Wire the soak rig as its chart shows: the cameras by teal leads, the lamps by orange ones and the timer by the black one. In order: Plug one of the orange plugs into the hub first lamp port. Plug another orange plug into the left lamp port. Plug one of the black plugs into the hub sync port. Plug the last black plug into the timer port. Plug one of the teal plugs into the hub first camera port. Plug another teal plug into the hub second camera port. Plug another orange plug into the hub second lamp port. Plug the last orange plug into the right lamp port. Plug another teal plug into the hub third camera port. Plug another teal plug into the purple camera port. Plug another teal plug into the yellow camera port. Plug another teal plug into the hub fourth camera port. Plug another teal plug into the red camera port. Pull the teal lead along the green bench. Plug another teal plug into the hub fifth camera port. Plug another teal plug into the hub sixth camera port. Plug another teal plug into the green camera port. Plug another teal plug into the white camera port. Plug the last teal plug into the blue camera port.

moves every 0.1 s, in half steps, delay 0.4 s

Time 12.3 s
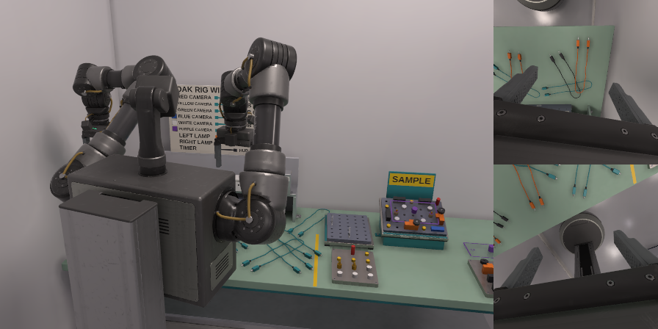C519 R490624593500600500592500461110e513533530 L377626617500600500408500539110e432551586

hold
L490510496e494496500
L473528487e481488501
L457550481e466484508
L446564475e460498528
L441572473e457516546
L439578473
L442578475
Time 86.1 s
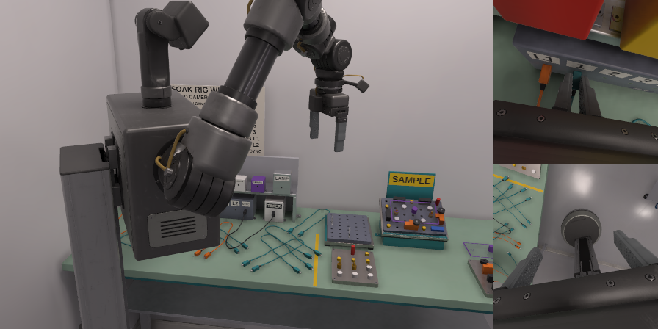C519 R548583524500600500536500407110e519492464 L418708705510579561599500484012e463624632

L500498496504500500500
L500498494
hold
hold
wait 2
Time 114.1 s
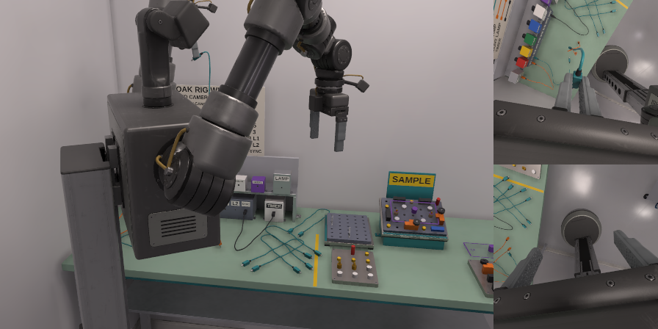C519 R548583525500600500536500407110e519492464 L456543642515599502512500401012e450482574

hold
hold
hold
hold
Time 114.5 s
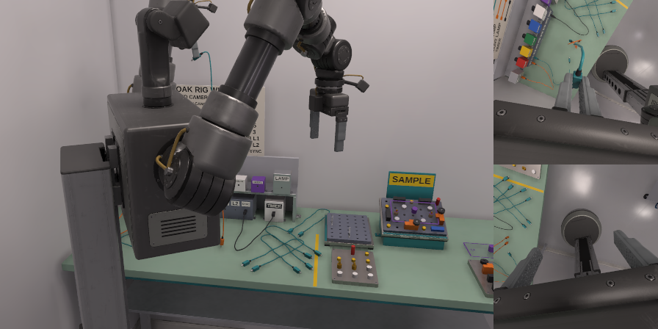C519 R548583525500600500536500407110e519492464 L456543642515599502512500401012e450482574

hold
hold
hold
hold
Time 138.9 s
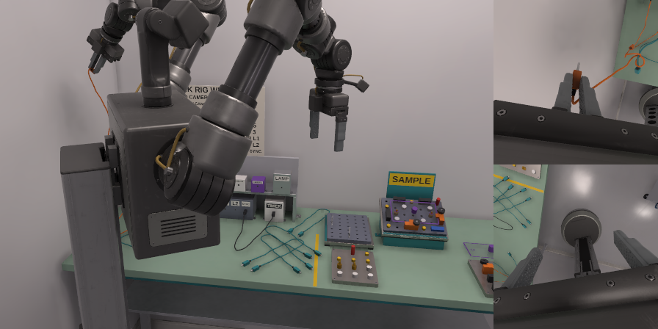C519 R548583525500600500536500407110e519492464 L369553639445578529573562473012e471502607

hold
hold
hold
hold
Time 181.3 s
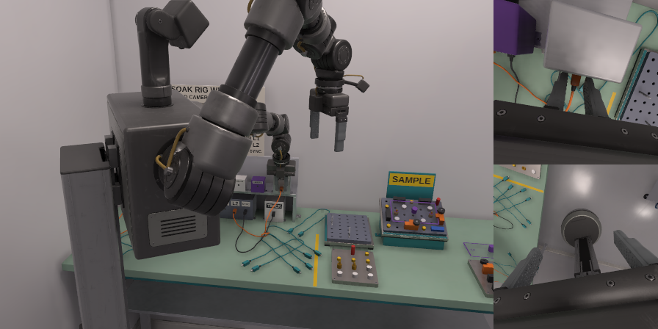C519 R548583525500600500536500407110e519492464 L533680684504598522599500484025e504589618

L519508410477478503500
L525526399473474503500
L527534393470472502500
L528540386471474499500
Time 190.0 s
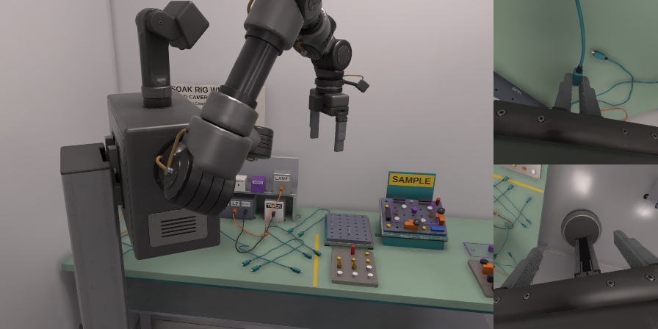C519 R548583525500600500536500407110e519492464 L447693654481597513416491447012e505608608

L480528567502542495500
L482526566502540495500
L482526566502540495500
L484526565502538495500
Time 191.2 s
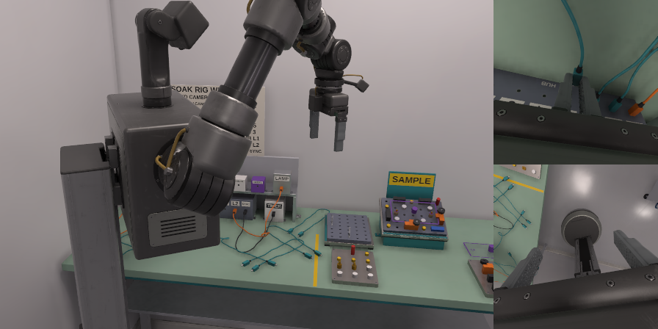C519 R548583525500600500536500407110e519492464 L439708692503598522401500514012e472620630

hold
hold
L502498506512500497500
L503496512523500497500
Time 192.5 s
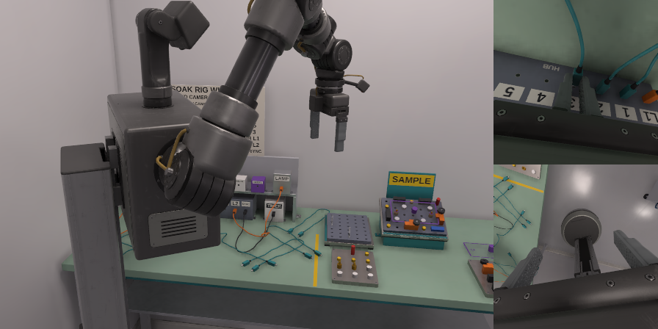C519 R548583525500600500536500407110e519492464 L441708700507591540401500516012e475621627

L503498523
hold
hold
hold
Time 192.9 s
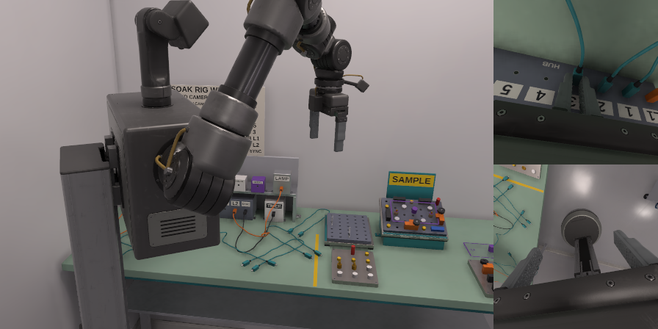C519 R548583524500600500536500407110e519492464 L441708701506592539401500515012e473621629

hold
L501498502
L500496494
L501496491
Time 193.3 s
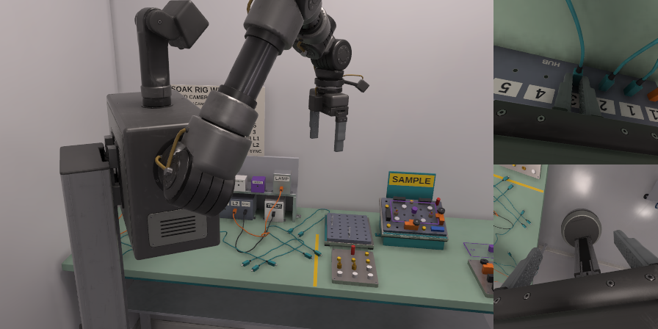C519 R548583524500600500536500407110e519492464 L441708702506592539401500516012e472621629

L501496491500500500500
hold
hold
hold
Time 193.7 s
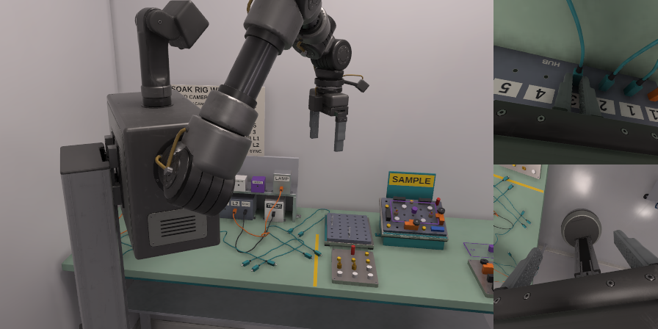C519 R548583525500600500536500407110e519492464 L441708702506591540401500516012e474621628

L501496491497500499513
hold
hold
hold
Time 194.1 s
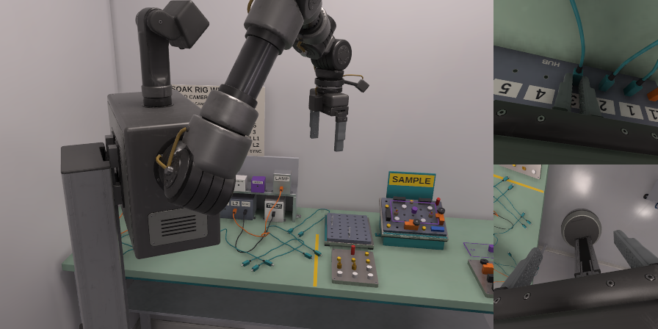C519 R548583525500600500536500407110e519492464 L441708702506591541401500516012e474621628

L498490494
L496474484
L499460472498500501505
L504454464496496502500e536478492
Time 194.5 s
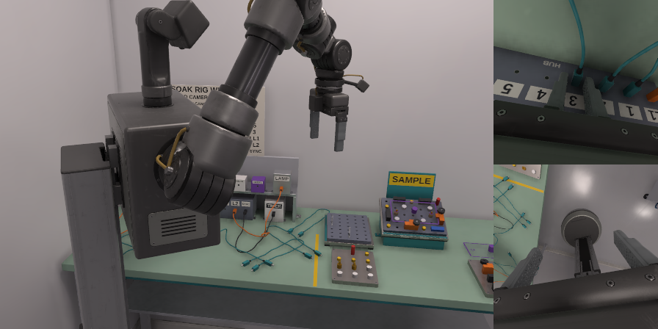C519 R548583525500600500536500407110e519492464 L441708701507591540401500516025e474621628

L517456454490490502500e542470491
L535464444483480501500e547464489
L547470437477474501500
L553474435472472501500
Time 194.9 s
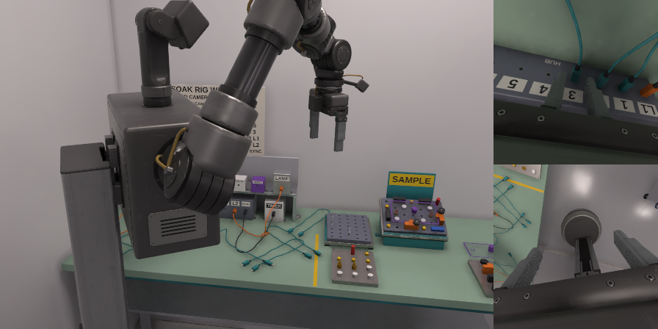C519 R548583525500600500536500407110e519492464 L440702697506592539401500515030e479619626

L554476432471472499500
L557480429471470497500e537454491
L558482426471470497500e537438495
L560486425472470495500e533424501
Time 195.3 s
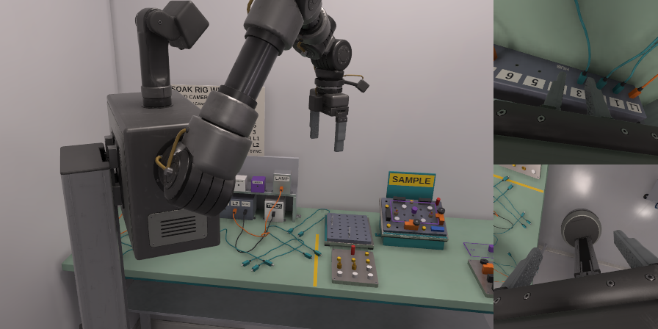C519 R548583525500600500536500407110e519492464 L447695686501596529400500502030e489611623

L561490423472470495500e527430502
L563494422471472493500e524448494
L563496422473472492500e519456494
L563500422474470489500e513456499
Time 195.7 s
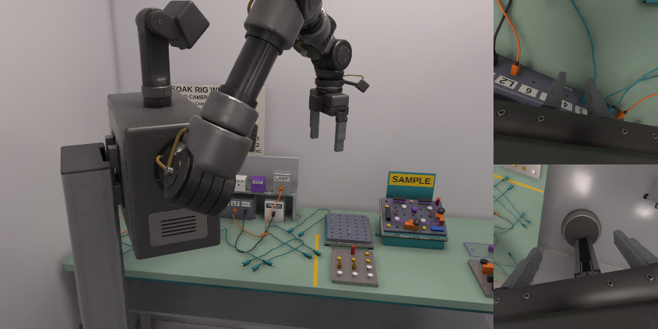C519 R548583525500600500536500407110e519492464 L458691672499599510402500481030e497600622

L561502423476470488500e509462501
L563506422475472487500
L563510424475472487500
L561514427477472486500
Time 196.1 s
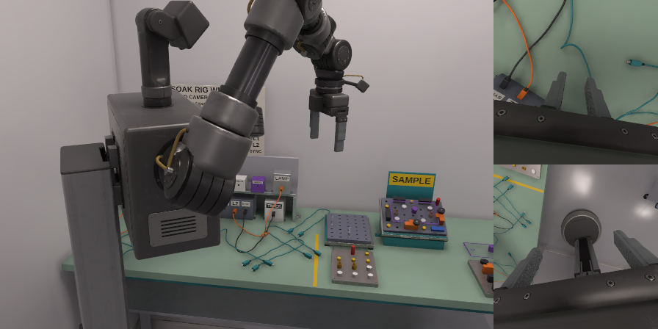C519 R548583525500600500536500407110e519492464 L471690657504600492407500462030e501590621

L561520427478470483500
L557526429480470482500
L555532429479470481500
L554536432481472480500
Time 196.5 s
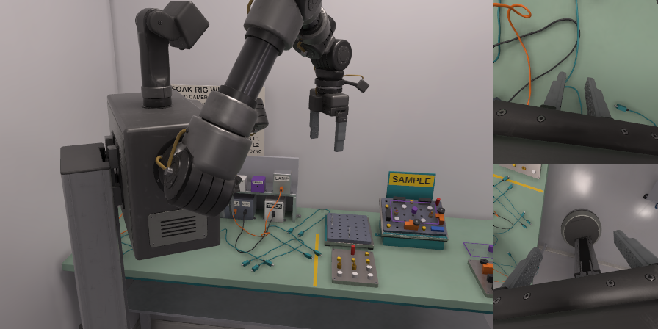C519 R548583525500600500536500407110e519492464 L483691641515596478417500444030e502588620

L552536437483472479500
L546534444486476482500e484534504
L533524460490482487500
L516512480
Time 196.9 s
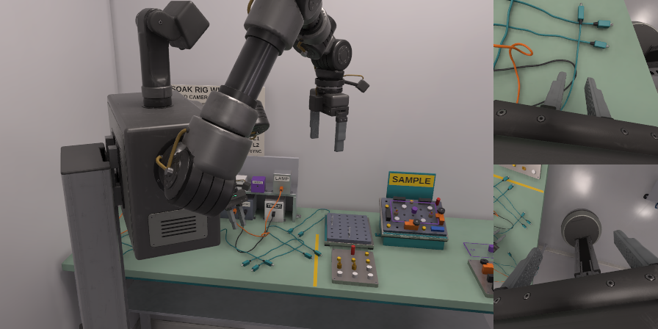C519 R548583525500600500536500407110e519492464 L494697627532589469430500428030e501593620

hold
L500500500499500498500
hold
hold
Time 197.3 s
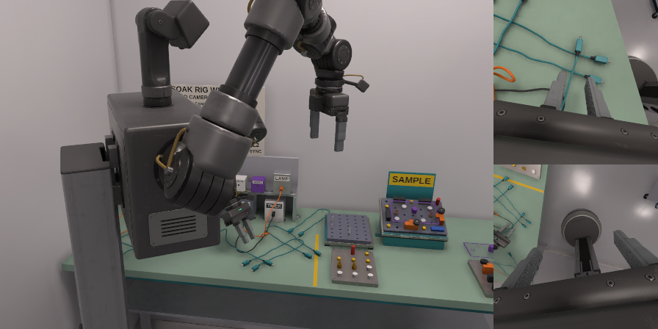C519 R548583525500600500536500407110e519492464 L502703617546582467442500419030e499598620

L513510490507500512493
L525520481516500524500e572488418
L537526474521500530500e591494380
L537526474522500532500e584500365
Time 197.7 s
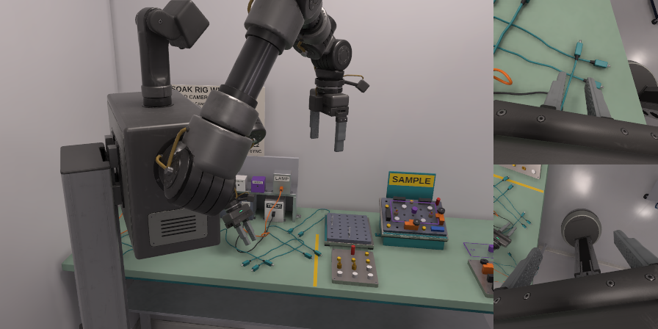C519 R548583525500600500536500407110e519492464 L503703617547582467442500419030e499598620

L537524474522500532500e572502357
L534524477524500531500e557506357
L531526481522500526500e538516373
L528526484517500519500e521518405
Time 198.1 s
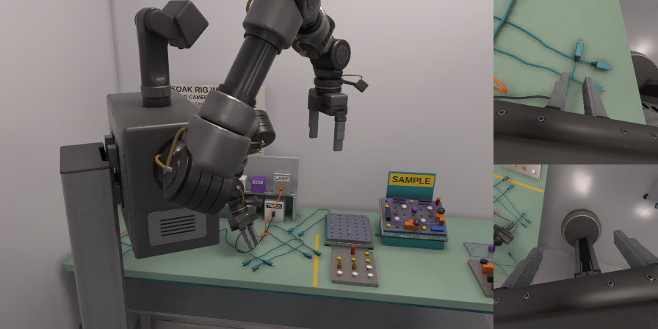C519 R548583525500600500536500407110e519492464 L507707613534591475442499419023e513597601

L521524487510500513500
L515524489
L510526494
L508526492
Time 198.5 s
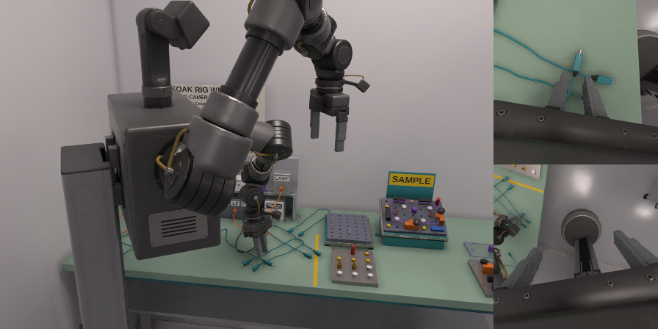C519 R548583525500600500536500407110e519492464 L514712609516598489442500419023e521600577

hold
L501504497
hold
L500500500500500500477
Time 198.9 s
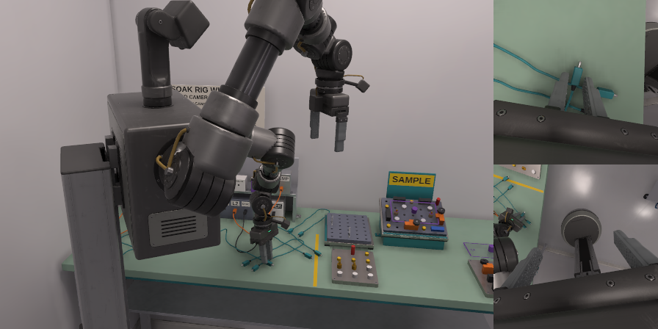C519 R548583525500600500536500407110e519492464 L517718607511599492442500419023e521603573

hold
hold
L500500500
hold
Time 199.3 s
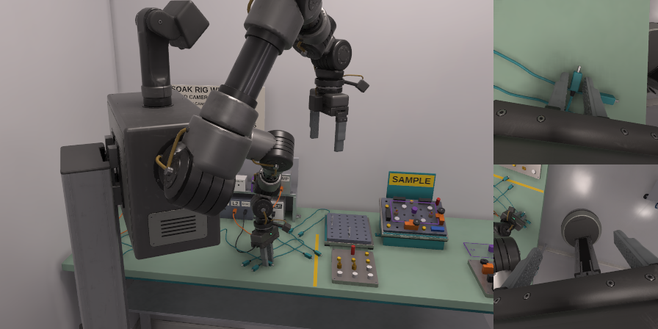C519 R548583525500600500536500407110e519492464 L517719606512599492442500419023e521603573

hold
L500470500500492500500
L500440500500482500500
L499418507500474500500
L495414515500470500500e516426506
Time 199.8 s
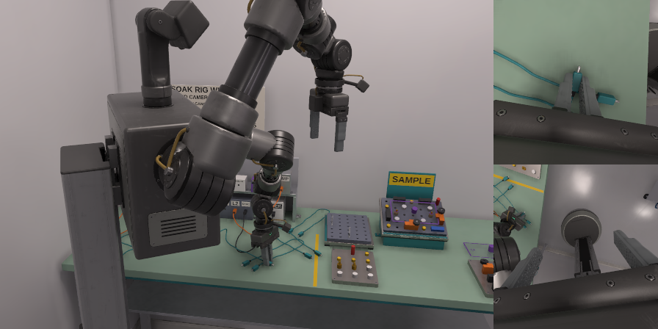C519 R548583525500600500536500407110e519492464 L517719606511599492442500419012e521603573

L495412530500466500500
L494412542500460500500
L491414551497458499500
L492416553497458499500
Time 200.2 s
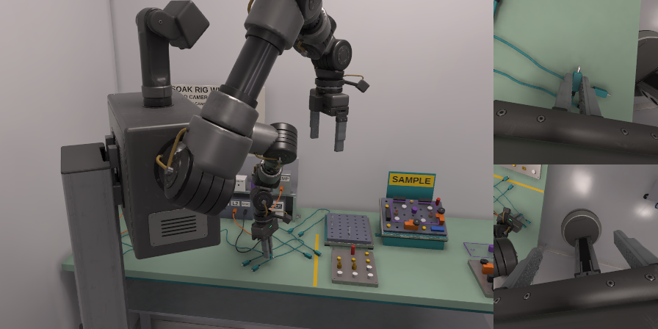C519 R548583525500600500536500407110e519492464 L517707607513599494453500412012e524591572

L492426553499458498500
L492434553499458498500
L490446554500458500500
L491456556500458500500e487458536
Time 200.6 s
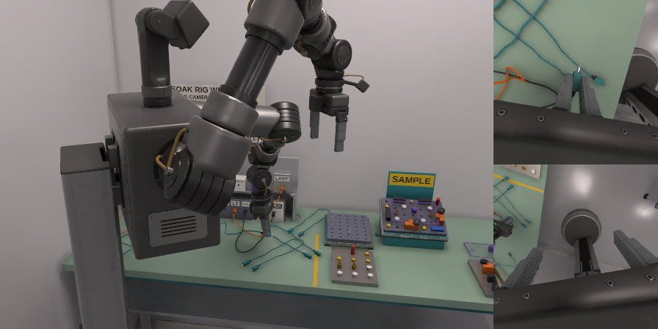C519 R548583525500600500536500407110e519492464 L516689616515599497479500402012e525577578

L490468558502458499500e486468538
L490476558501458497500
L491484560501458497500
L490492558502458499500
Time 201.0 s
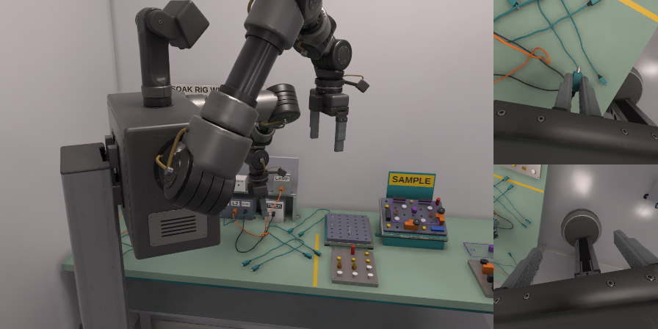C519 R548583525500600500536500407110e519492464 L514677626516599501508500400012e523568585

L490496558502458499500
L490498558502458499500
L491502560501458497500
L490504558501458497500
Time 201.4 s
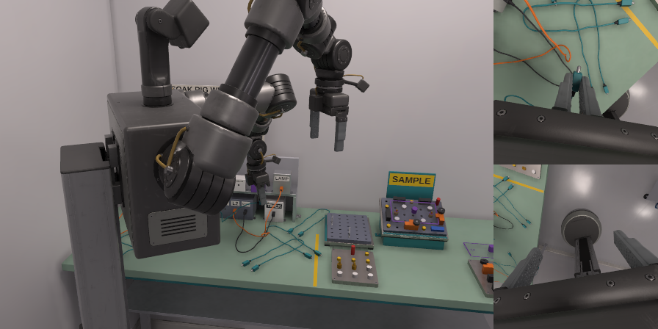C519 R548583525500600500536500407110e519492464 L512673638516599506536500407012e520564592

L489506557502458499500
L489508557502458499500
L490510554502458499500e490522522
L492512553502458499500e490528522
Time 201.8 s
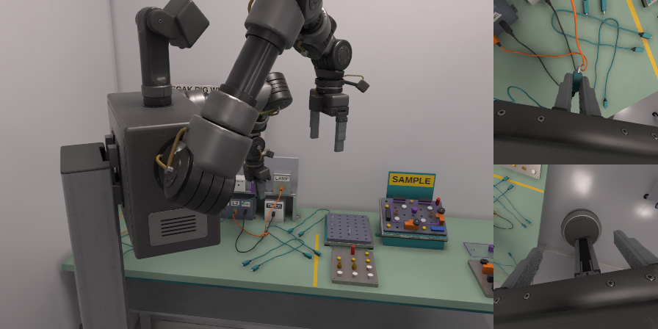C519 R548583525500600500536500407110e519492464 L511673650514598511562500421012e517565599

L491514551502458499500e488520522
L490514554502458499500
L490516554502458499500
L493516555504460498500
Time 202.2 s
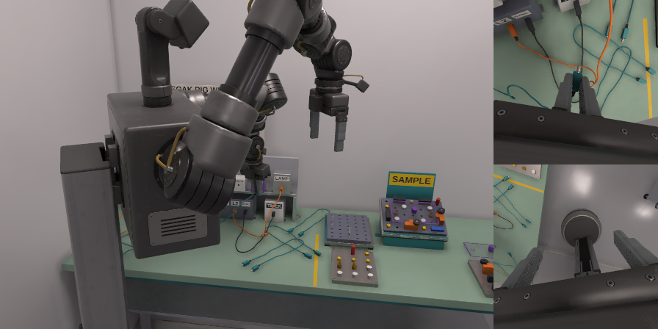C519 R548583525500600500536500407110e519492464 L509675661511598516582500443012e514568605

L497514551502470499500
L500510548502480499500
L505508543502486499500
L505506539500490500500
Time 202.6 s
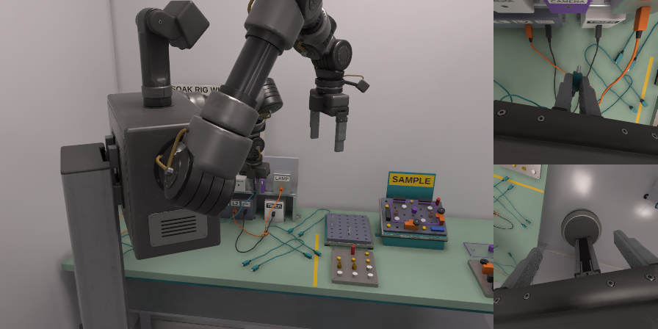C519 R548583525500600500536500407110e519492464 L507678672506598519595500469012e510572612

L504504524
hold
L500500500502500499500
hold
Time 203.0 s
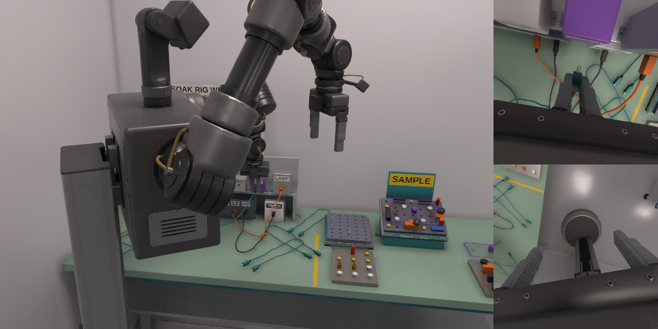C519 R548583525500600500536500407110e519492464 L507680682504598521599500483012e505575618

hold
L500500504
L500500511
L499502513502500499500
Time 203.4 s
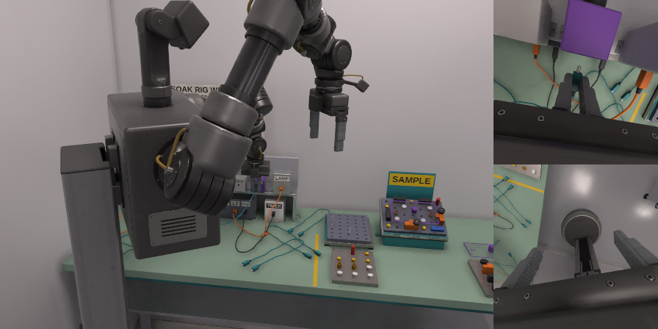C519 R548583525500600500536500407110e519492464 L508681684503598521599500484012e505575619

L501500513
L501500513e497516503
L504498514
L503500512
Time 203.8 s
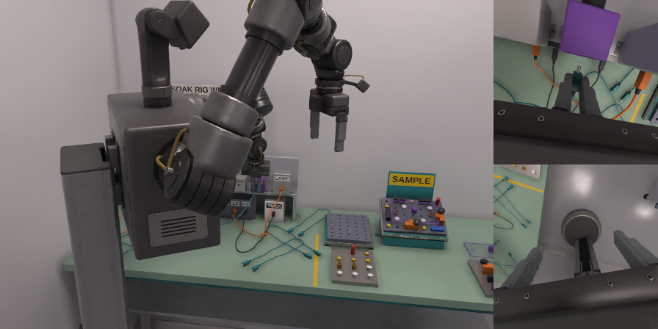C519 R548583525500600500536500407110e519492464 L508680685503598521599500484012e504576620

L501500513
L502500514
L503500518
L502500521
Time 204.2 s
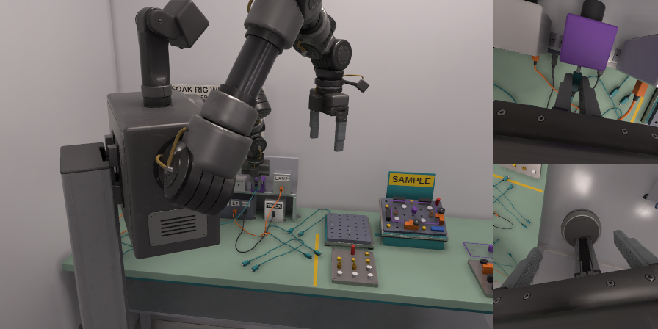C519 R548583525500600500536500407110e519492464 L508681688503597522599500484012e503578621

L503500523
L503500523
hold
hold
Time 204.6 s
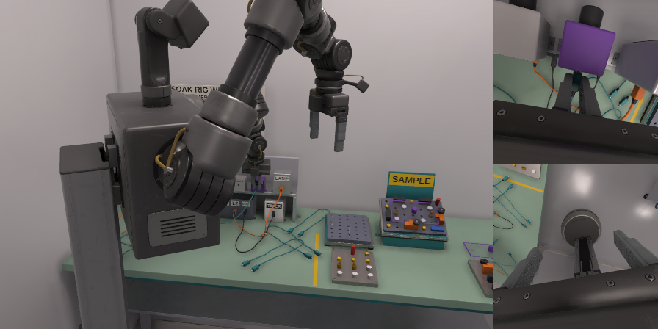C519 R548583524500600500536500407110e519492464 L508681689503598521599500484012e500579623

L503500512
L501500502
L500500494
L499498492
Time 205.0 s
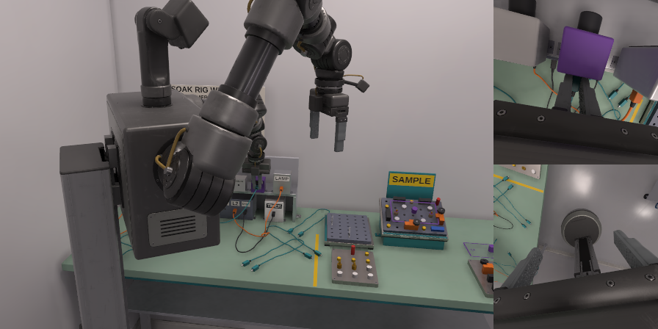C519 R548583524500600500536500407110e519492464 L508681690503598520599500484012e500580624

hold
L499498492498500501500
hold
hold
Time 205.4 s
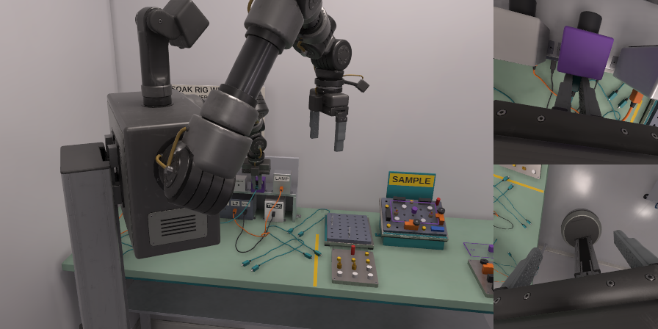C519 R548583525500600500536500407110e519492464 L508681690504597523599500484012e502579622

L499498492498500501513
hold
hold
hold
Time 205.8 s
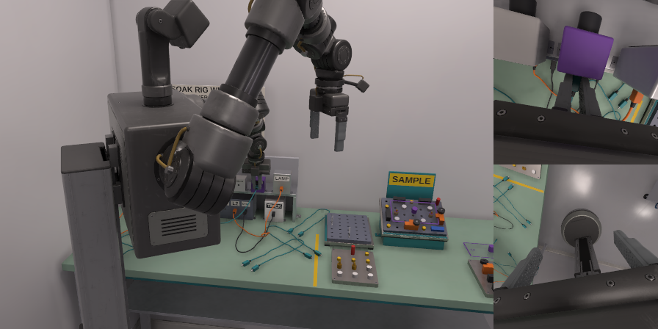C519 R548583525500600500536500407110e519492464 L508681690504597523599500484012e502579622

L498490494
L497472482
L489458470500502500505
L479458461500506500500
